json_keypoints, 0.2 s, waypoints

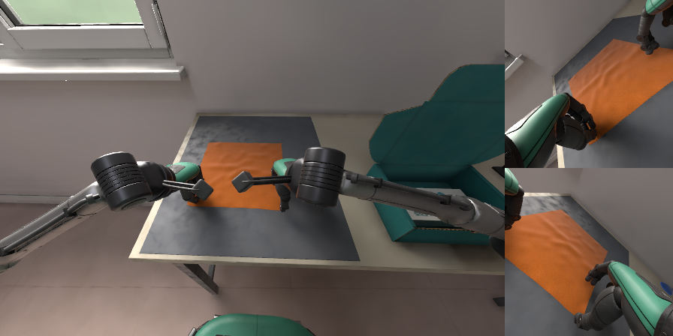R 444 -45 24, 2 0 -100, 99 11 2, 61, tips 15 7 124, 24 84 125, 7 83 125, -10 40 66, -22 39 60. L 432 167 15, 2 0 -100, -100 9 -2, 0, tips 15 -37 124, 20 -48 121, 4 -46 118, -10 -40 66, -21 -39 60. Base. Head 3 34. Camera 190 5 395, 67 5 -74, 6 -100 -1
{"right": {"points": [442.1, -45.2, 144.4, 403.9, -50.0, 23.7, 484.4, -40.7, 25.1], "thumb": [14.8, 7.4, 124.1], "index": [23.5, 83.5, 125.2], "middle": [6.6, 83.3, 125.5], "ring": [-9.7, 40.3, 66.2], "little": [-21.6, 39.0, 59.8]}, "left": {"points": [430.4, 166.6, 134.9, 422.5, 167.6, 14.7, 442.4, 165.8, 15.0], "thumb": [14.9, -37.2, 124.0], "index": [20.3, -47.7, 120.7], "middle": [4.4, -46.4, 117.9], "ring": [-9.7, -39.9, 65.8], "little": [-21.2, -39.4, 59.7]}, "base": [0.0, 0.0, 0.000], "head": [0.058, 0.594]}

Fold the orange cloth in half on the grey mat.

{"right": {"points": [452.1, -42.8, 144.0, 415.1, -47.3, 23.3, 493.3, -38.2, 24.7], "thumb": [15.1, 9.9, 124.2], "index": [23.4, 83.9, 125.2], "middle": [6.8, 83.4, 125.6], "ring": [-10.5, 39.8, 65.8], "little": [-21.1, 39.0, 59.1]}, "left": {"points": [430.3, 166.8, 131.5, 422.0, 167.9, 11.3, 441.9, 166.2, 11.6], "thumb": [15.5, -35.8, 124.5], "index": [20.0, -45.2, 119.2], "middle": [4.4, -46.3, 117.9], "ring": [-9.7, -39.9, 65.9], "little": [-21.0, -39.4, 59.8]}, "head": [0.060, 0.593]}
